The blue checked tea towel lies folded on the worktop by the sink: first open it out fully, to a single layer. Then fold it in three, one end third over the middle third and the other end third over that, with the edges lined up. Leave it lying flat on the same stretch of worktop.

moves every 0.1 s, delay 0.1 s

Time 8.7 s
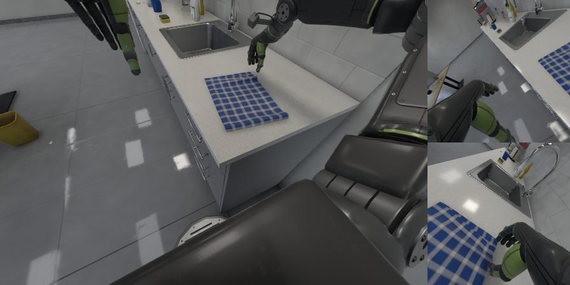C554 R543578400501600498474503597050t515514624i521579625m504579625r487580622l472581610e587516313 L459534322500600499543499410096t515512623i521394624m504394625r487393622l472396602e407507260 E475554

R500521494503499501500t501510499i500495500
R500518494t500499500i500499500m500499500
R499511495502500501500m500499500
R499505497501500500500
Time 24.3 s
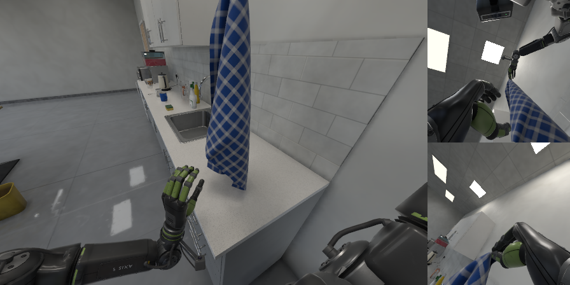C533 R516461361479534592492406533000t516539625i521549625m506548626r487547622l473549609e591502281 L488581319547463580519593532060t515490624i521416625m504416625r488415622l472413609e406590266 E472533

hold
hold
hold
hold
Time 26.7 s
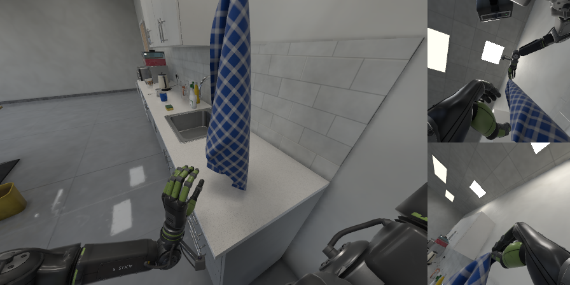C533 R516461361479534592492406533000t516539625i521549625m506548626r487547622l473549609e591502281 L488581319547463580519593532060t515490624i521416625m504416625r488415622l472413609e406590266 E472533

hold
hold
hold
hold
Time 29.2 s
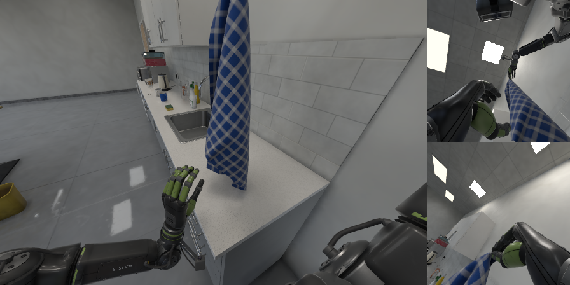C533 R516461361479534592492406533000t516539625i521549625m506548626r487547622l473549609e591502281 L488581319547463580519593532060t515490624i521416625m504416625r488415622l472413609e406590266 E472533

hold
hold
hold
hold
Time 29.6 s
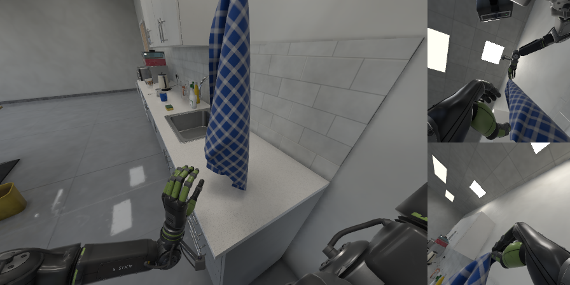C533 R516461361479534592492406533000t516539625i521549625m506548626r487547622l473549609e591502281 L488581319547463580519593532060t515490624i521416625m504416625r488415622l472413609e406590266 E472533

hold
hold
hold
hold
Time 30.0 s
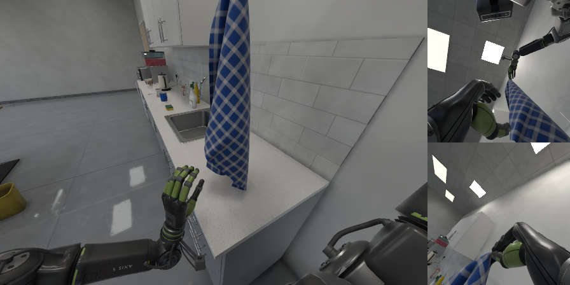C533 R516461361479534592492406533000t516539625i521549625m506548626r487547622l473549609e591502281 L488581319547463580519593532060t515490624i521416625m504416625r488415622l472413609e406590266 E472533

hold
hold
hold
hold
hold
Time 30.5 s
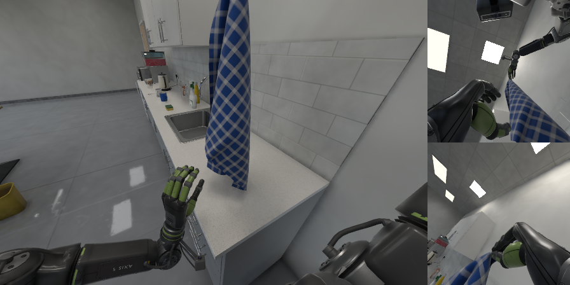C533 R516461361479534592492406533000t516539625i521549625m506548626r487547622l473549609e591502281 L488581319547463580519593532060t515490624i521416625m504416625r488415622l472413609e406590266 E472533

hold
hold
hold
hold
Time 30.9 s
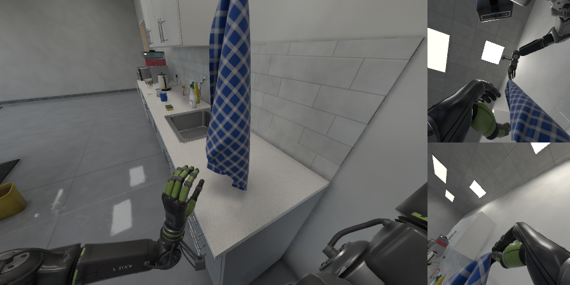C533 R516461361479534592492406533000t516539625i521549625m506548626r487547622l473549609e591502281 L488581319547463580519593532060t515490624i521416625m504416625r488415622l472413609e406590266 E472533

hold
hold
hold
hold
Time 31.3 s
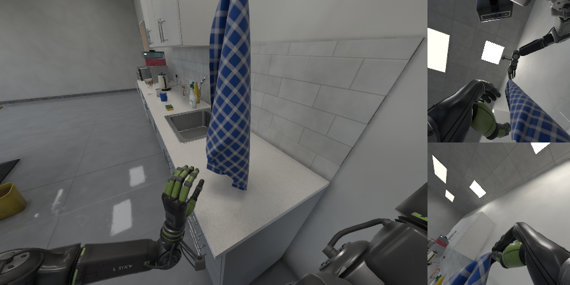C533 R516461361479534592492406533000t516539625i521549625m506548626r487547622l473549609e591502281 L488581319547463580519593532060t515490624i521416625m504416625r488415622l472413609e406590266 E472533

hold
R499499498502498497500
R499499498504496493500
R500499498506495490500
R501499498508493488500
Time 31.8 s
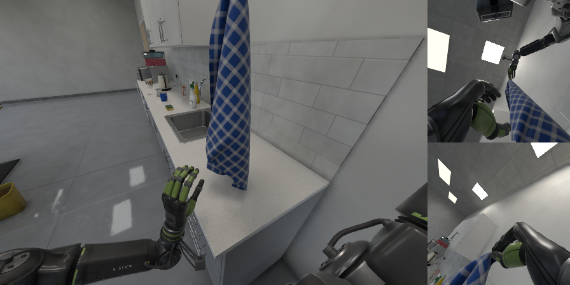C533 R515461361478533592487406530000t516539625i521549625m506548626r487547622l473549609e592503281 L488581319547463580519593532060t515490624i521416625m504416625r488415622l472413609e406590266 E472533

R501499499508492486500
R500499499508492486500
R500499499508492486500
R500499498508492485500
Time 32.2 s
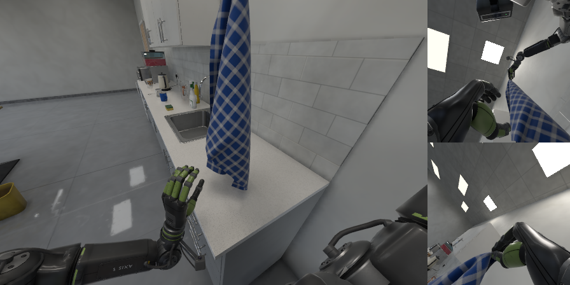C533 R516461361474527593465408517000t516539625i521549625m506548626r487547622l473549609e596507282 L488581319547463580519593532060t515490624i521416625m504416625r488415622l472413609e406590266 E472533

R500500498508492485500
R499500498508492486500
R500499499508492487500
R500499499508492486500t504538479
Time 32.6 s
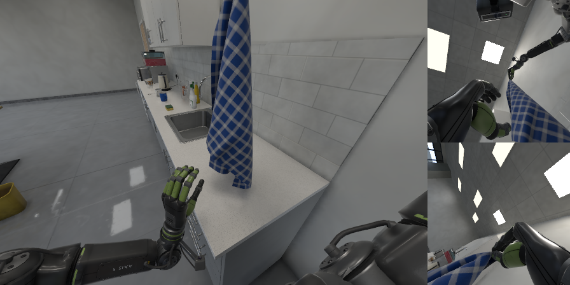C533 R516462361468523592445417501000t516539625i521549625m506548626r487547622l473549609e599509281 L488581319547463580519593532060t515490624i521416625m504416625r488415622l472413609e406589265 E472533

R500499499508493486500
R500500499508492485500 L500499499
R500500499509491485500
R500500498509491485500
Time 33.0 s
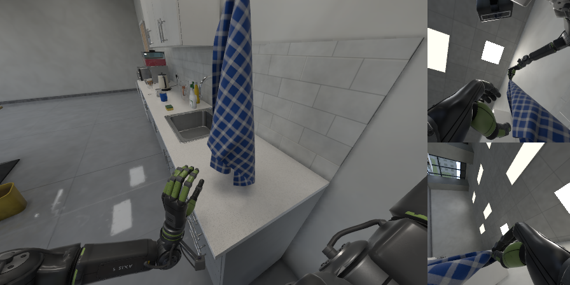C533 R516461362462519591430430486000t516540625i521549625m506548626r487547622l473549609e599514289 L488581319547463580519593532060t515490624i521416625m504416625r488415622l472413609e406589266 E472533

R500499497509492486500
R500498497509492486500
R500499498509492485500
R499499499509492485500
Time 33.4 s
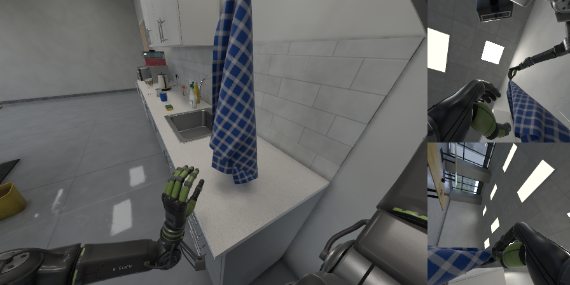C533 R516461362455517588420449469000t516540625i521549625m506548626r487547622l473549609e597518297 L488581319547463580519593532060t515490624i521416625m504416625r488415622l472413609e406589265 E472533

R499499499508492486500
R500499499508492486500
R500499499507494489500
R499499498505496493500
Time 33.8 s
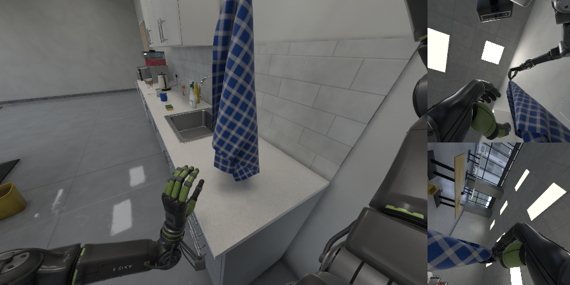C533 R516462362449517584416472454000t516540625i521549625m506548626r487547622l473549609e592516301 L488581319547463580519593532060t515490624i521416625m504416625r488415622l472413609e406589265 E472533

R499498497503498496500
hold
hold
hold
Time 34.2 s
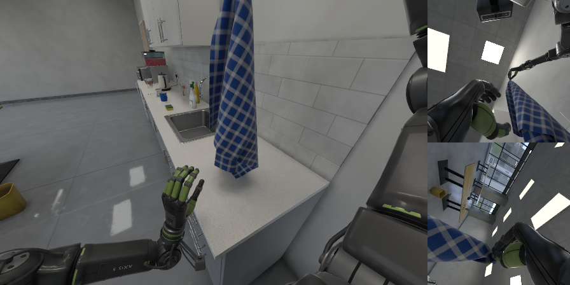C533 R516462362446517583416480450000t516540625i521549625m506548626r487547622l473549609e589514301 L488581319547463580519593532060t515490624i521416625m504416625r488415622l472413609e406589265 E472533

hold
hold
hold
hold
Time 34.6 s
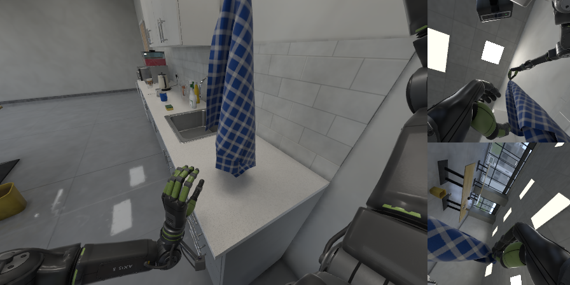C533 R516462362447517583416480450000t515540625i521549625m506548626r487547622l473549609e589514301 L488581319547463580519593532060t515490624i521416625m504416625r488415622l472413609e406589265 E472533

hold
hold
hold
hold
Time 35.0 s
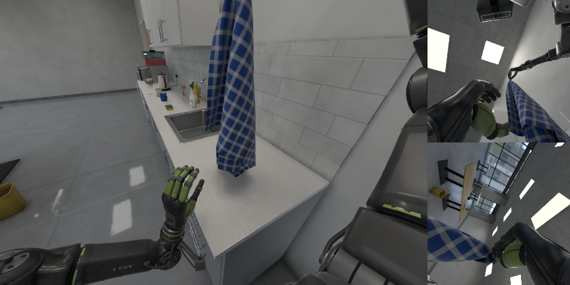C533 R516462362447517583416480450000t515540625i521549625m506548626r487547622l473549609e589514301 L488581319547463580519593532060t515490624i521416625m504416625r488415622l472413609e406589265 E472533

hold
hold
hold
hold
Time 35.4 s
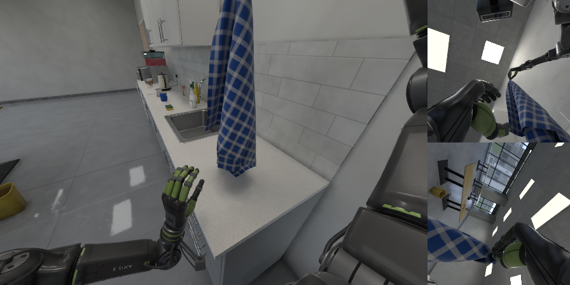C533 R516462362447517583416480450000t515540625i521549625m506548626r487547622l473549609e589514301 L488581319547463580519593532060t515490624i521416625m504416625r488415622l472413609e406589265 E472533

hold
hold
hold
hold
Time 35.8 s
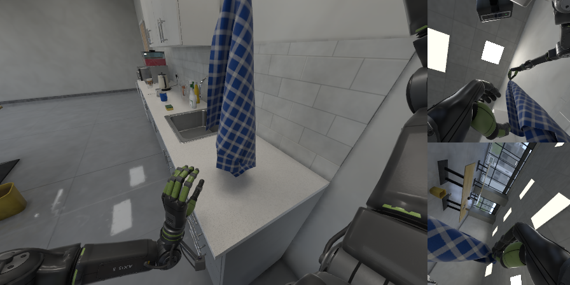C533 R516462362447517583416480450000t515540625i521549625m506548626r487547622l473549609e589514301 L488581319547463580519593532060t515490624i521416625m504416625r488415622l472413609e406589265 E472533

hold
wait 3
R499497496 L497496499498501497500t500494500i500507500m500507500r500507500l500506500
R498495495 L495493500496503494500i500511500m500511500r500511500l500511500
R497494494 L493490501493505491500m500505500r500506500
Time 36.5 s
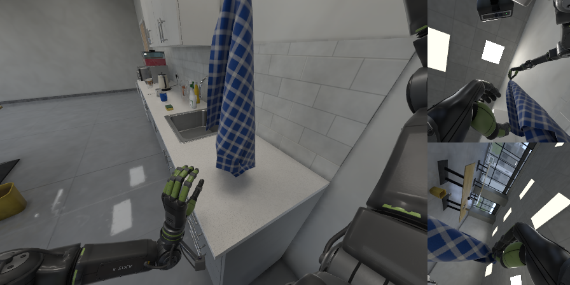C533 R516461362447517583416480450000t516540625i521549625m506548626r487547622l473549609e589514301 L487581319547463580521593531058t515489624i521417625m504417625r488416622l473414610e406590265 E472533

R496494493 L491487501490506489500t500496500m500505500r500505500l500503500
R496493492 L490486502489506488500t500496500l500502500
R496491491 L490486502489506488500
R495489490 L490486502489506488500t500499500i500502500e494496497
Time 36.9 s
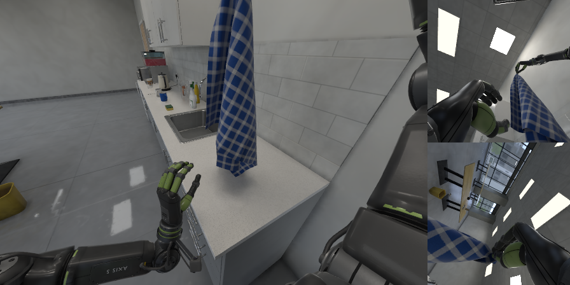C533 R515459360447517583416480450000t515540625i521549625m506548626r487547622l473549609e588513301 L484576321548467581537592516042t515483624i521426625m504426625r488425622l472423610e403589263 E472533

R494488489 L490486502489506488500t500493499i500505499m500502499e493495497
R494488488 L490486502490506488500t500498500i500502500m500501500e493496496
R493487487 L490487501490506488500i500498500m500500501e493496496
R492485486 L490486502490507487500m500499501
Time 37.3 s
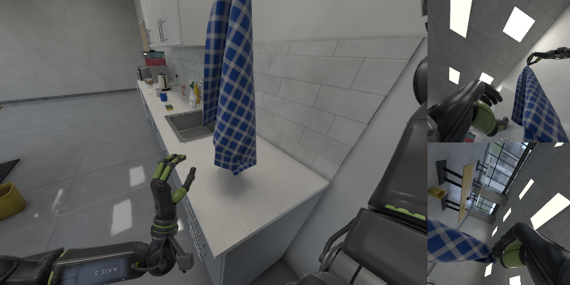C533 R513455357447517583416480450000t515540625i521549625m506548626r487547622l473549609e586509299 L480571323550472582554584496034t515478624i521430625m504428625r488426622l472424609e400588261 E472533

R493485486 L490486503490507487500i500498500
R492485485 L491485504490507488500
R492485486 L493486504491508488500e494501494
R493485486 L493486505493509487500e496508492
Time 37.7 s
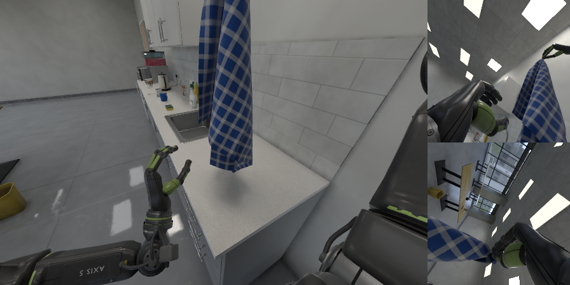C533 R510449352447517583416480450000t515540625i521549625m506548626r487547622l473549609e583505297 L476565325554475581567570477038t515479624i521427625m504427626r488426622l472424609e396586259 E472533

R493486486 L494486506493509486500e498512492
R494487487 L495486507494509486500e501515493
R494488489 L496486508495510486500e505524491
R495490491 L497487509496510487500e512536488
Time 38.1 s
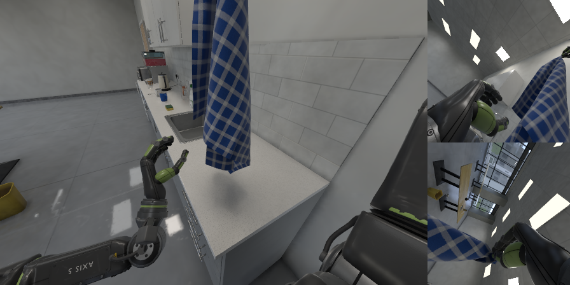C533 R507443347447517583416480450000t515540625i521549625m506548626r487547622l473549609e579501294 L474559328559471576576552461038t515479624i521427625m504427626r488426622l472424609e396591256 E472533

R495491491 L497487509497510487500e519540488
R496492492 L497487509498510486500e523536491
R497493492e493497502 L498486509498510486500e525530495
R498494493e493498503 L498486509497510486500e525524498
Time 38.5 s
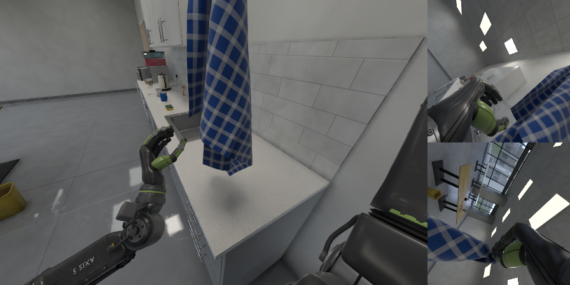C533 R505439344447517583416480450000t515540625i521549625m506548626r487547622l473549609e576498293 L473553332563462568577534446038t515479624i521427625m504427626r488426622l472424609e403606252 E472533

R497496496e494498502 L497488509497509486500e523517500
R498497497e496498501 L498490506498507489500e517511501
Re498499501 L498493503499505493500e511506501
R499499497 L499496500e505503500
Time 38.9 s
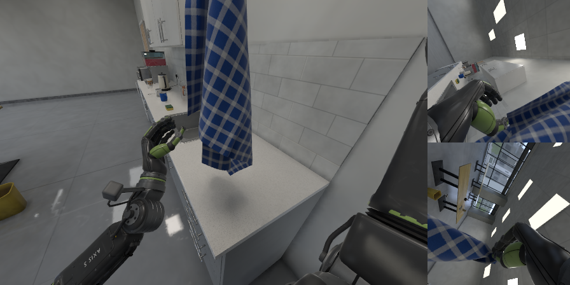C533 R504438343447517583416480450000t515540625i521549625m506548626r487547622l473549609e573497293 L473548336564453561574516435038t515479624i521427625m504427626r488426622l472424609e412614251 E472533

L499498499
L500499498500500500500
hold
hold
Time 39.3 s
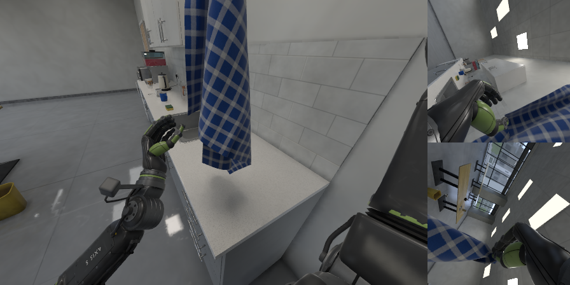C533 R504438342447517583416480450000t515540625i521549625m506548626r487547622l473549609e574498293 L472547337564451559573514433038t515479624i521427625m504427626r488426622l472424609e413615251 E472533

hold
R499498497500500499500
hold
hold
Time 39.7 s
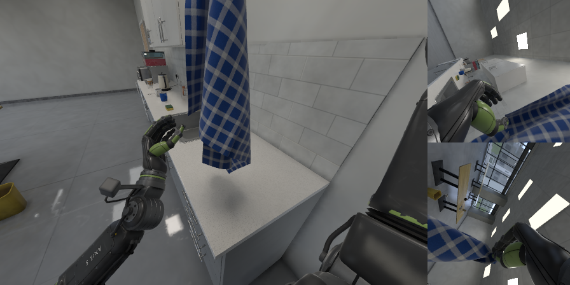C533 R504438342447517583416480450000t515540625i521549625m506548626r487547622l473549609e573497293 L472547337564451559573514433038t515479624i521427625m504427626r488426622l472424609e413615251 E472533

hold
R500499498
hold
hold
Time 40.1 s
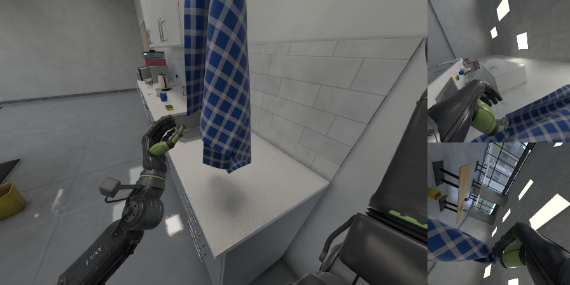C533 R504438342447517583416480450000t515540625i521549625m506548626r487547622l473549609e573497293 L472547337564451559573514433038t515479624i521427625m504427626r488426622l472424609e413615251 E472533

hold
hold
hold
hold
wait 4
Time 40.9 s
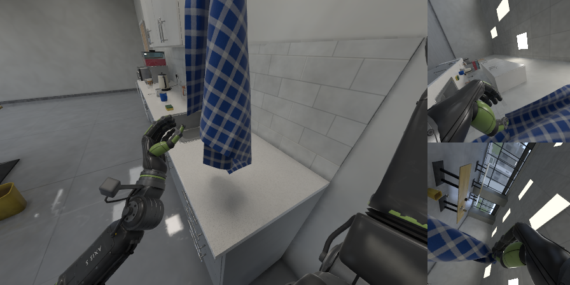C533 R504438342447517583416480450000t515540625i521549625m506548626r487547622l473549609e573497293 L472547337564451559573514433038t515479624i521427625m504427626r488426622l472424609e413615251 E472533

hold
L503496502
L507494506e512500508
L511492510
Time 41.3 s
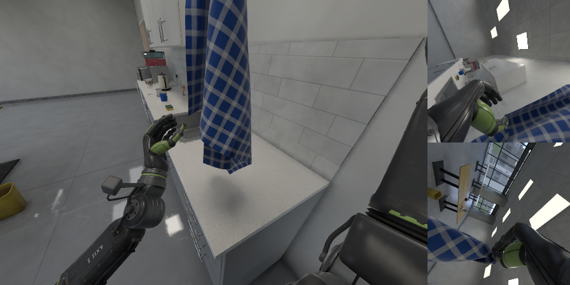C533 R504438342447517583416480450000t515540625i521549625m506548626r487547622l473549609e573497293 L474546338564451559573514433038t515479624i521427625m504427626r488426622l472424609e414615252 E472533

L514490513499500500500
L515488515
L514489514
L510492510e509491512
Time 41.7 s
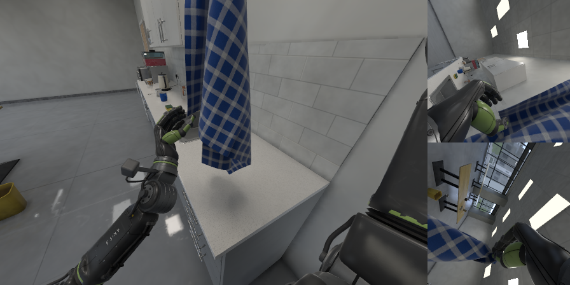C533 R504438342447517583416480450000t515540625i521549625m506548626r487547622l473549609e573497293 L480543345564452560573513433038t515479624i521427625m504427626r488426622l472424609e421612258 E472533

L506494505
L503496501
hold
hold
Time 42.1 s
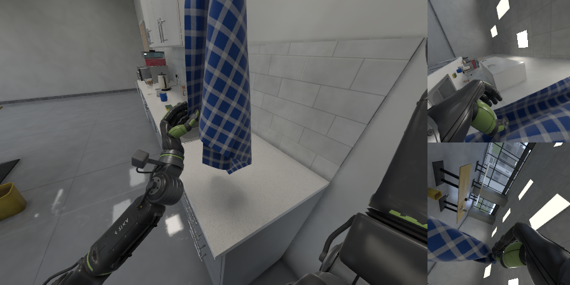C533 R504438342447517583416480450000t515540625i521549625m506548626r487547622l473549609e573497293 L482541347564452560573513433038t515479624i521427625m504427626r488426622l472424609e424610262 E472533

hold
Lt500496500i500505500m500506499r500505500l500504500
hold
Lt500496500m500506500r500505500l500504500
Lt500496500i500505500m500505500r500505500l500504500
Lm500504500r500505500l500505500
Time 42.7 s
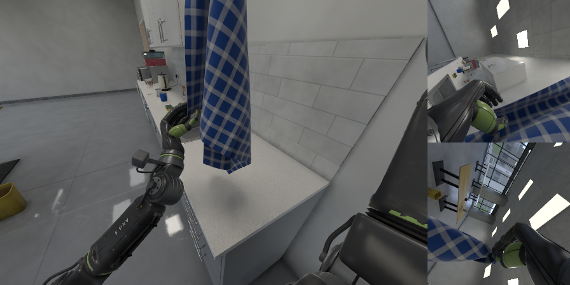C533 R504438342447517583416480450000t515540625i521549625m506548626r487547622l473549609e573497293 L482541347564452560573513433029t515476624i521431625m504432625r488431622l472428609e424610262 E472533

Lt500497500i500505500m500505500r500505500l500505500
Lt500496500i500505500m500505500r500505500l500506500
Li500505500m500505500r500505500l500506500
Lt500496500i500505500m500505500r500505500l500506500
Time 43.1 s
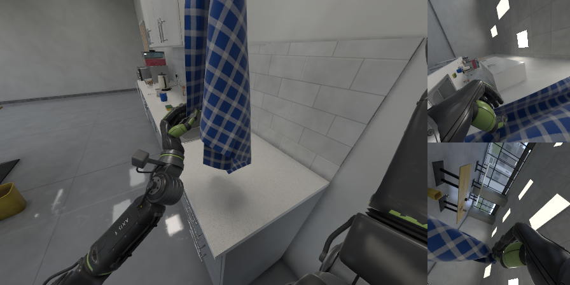C533 R504438342447517583416480450000t515540625i521549625m506548626r487547622l473549609e573497293 L482541347564452560573513433020t515472624i521437625m504438625r488437622l472434610e424610262 E472533

Lt499496500i500505500m500505500r500505500l500506500
Lt499496500i500505500m500505500r500505500l500506500
Lt500496500i500505500m500505500r500505500l500506500
Lt500496500i500505500m500505500r500505500l501505500
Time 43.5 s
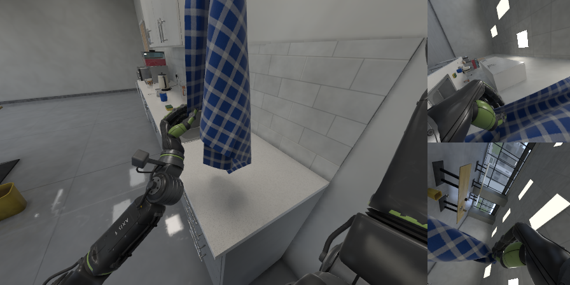C533 R504438342447517583416480450000t515540625i521549625m506548626r487547622l473549609e573497293 L482541347564452560573513433009t515467624i521443626m504444625r488443622l472442610e424610262 E472533

Lt500496500i500505500m500504500r500505500
Lt500496500i500506499m500505500r500506500l500504500
Lt500495500i500506499m500505500r500506500l500505500
Lt500495500
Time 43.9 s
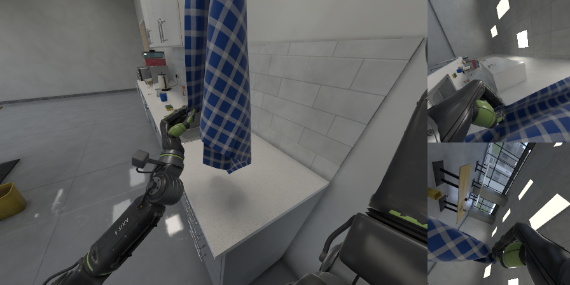C533 R504438342447517583416480450000t515540625i521549625m506548626r487547622l473549609e573497293 L482541347564452560573513433000t515463624i521448626m504450626r488449622l472447610e424610262 E472533

Lt500493500
Lt501491497i499506498m500503498
Lt503476490i498514494m501507496
Lt505464481i497522490m501511494
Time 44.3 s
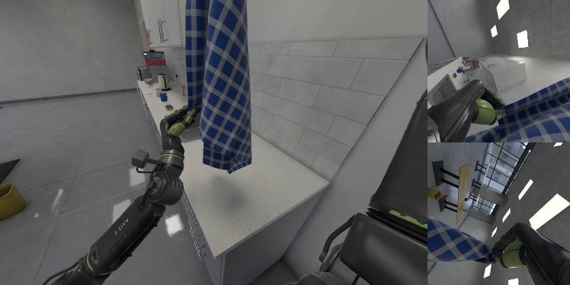C533 R504438342447517583416480450000t515540625i521549625m506548626r487547622l473549609e573497293 L482541347564452560573513433000t515462626i522448626m504452626r488453622l472451610e424610262 E472533

Lt506460478i497523488m501512493
hold
Li497522489
hold
